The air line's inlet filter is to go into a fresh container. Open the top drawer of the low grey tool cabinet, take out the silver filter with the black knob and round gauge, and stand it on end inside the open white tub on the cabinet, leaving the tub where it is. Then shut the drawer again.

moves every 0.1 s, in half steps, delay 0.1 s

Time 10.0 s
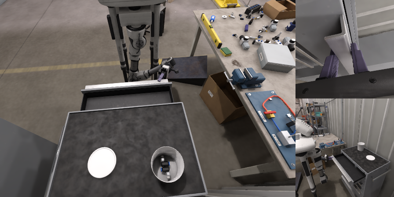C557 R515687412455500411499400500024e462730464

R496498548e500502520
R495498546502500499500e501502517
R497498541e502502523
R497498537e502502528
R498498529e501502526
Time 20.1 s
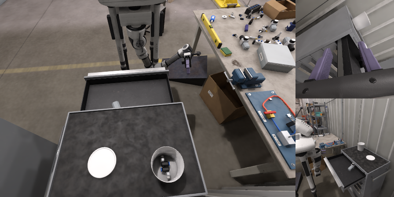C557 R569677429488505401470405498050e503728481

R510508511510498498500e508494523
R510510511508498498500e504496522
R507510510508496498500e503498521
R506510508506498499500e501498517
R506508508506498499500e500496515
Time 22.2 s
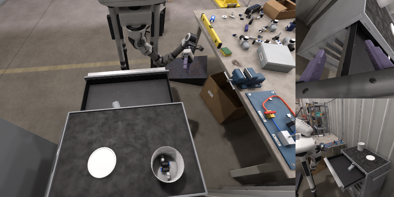C557 R561666418483549415451420464075e527714495

R442464456527514487500e583420523
R438470456529514487500e584398538
R433474456529514487500e583380537
R429478456527514487500e578382506
R427480457526514486500e573390473
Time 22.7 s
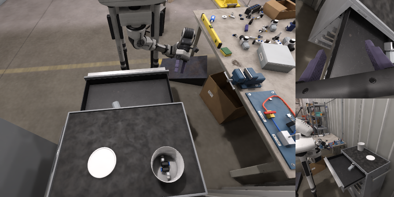C557 R545658406481572433437439452075e549690501

R426484455526514486500e567378460
R423488458527514487500e558374449
R421490462527514487500
R417492463527514487500
R417494463525514488500e523390408
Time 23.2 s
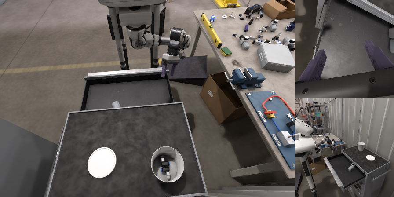C557 R524654395484588456424461448075e565659489

R416496466525514488500
R413498470525514488500e499388402
R410502471525514488500
R408506472523512487500
R409510474523512487500
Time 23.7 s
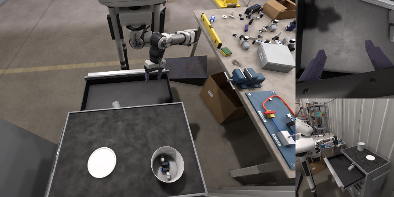C557 R501654387491598480415482451075e567631462

R411514475524512489500
R413518479522512490500
R413518483518508492500
R411518484513506494500
R411522484
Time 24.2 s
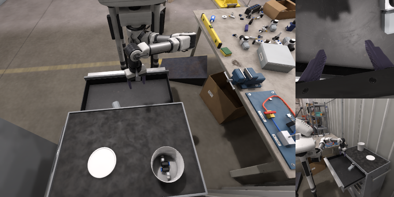C557 R478658381500600499410500457075e555618432

R412526486
R410530486
R410530486
R409530485
R411530488
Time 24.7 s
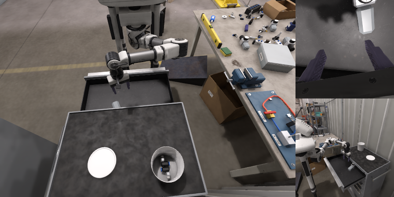C557 R454665377501600501409501458075e539615412

R427526490
R448520493
R474510497
hold
hold
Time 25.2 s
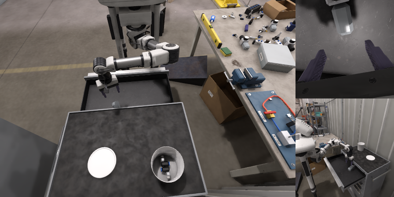C557 R440670376500600501409501458075e527616401

hold
hold
R503508492
R506516484
R508528479
R509538476
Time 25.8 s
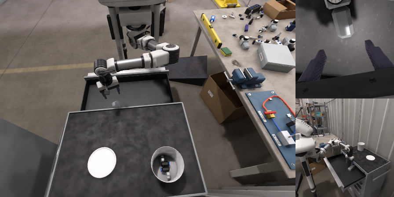C557 R441673373500600501409500458075e527617401

R509544476
R508546479
R505546482
R502548486
R501550493
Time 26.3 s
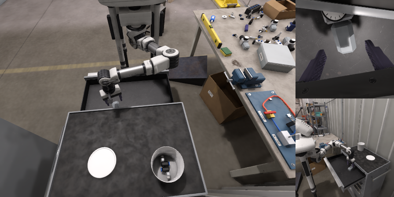C557 R443684368500600501409500458075e528623400

R501550497500500500500
R502550499
R501548497
R501540497
R501528497
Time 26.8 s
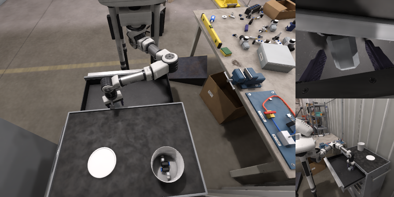C557 R443697367500600501409501458075e527630398

R500514500
hold
R500500500
hold
R500500500500500500460
R500500500500500500460
R500500500500500500460
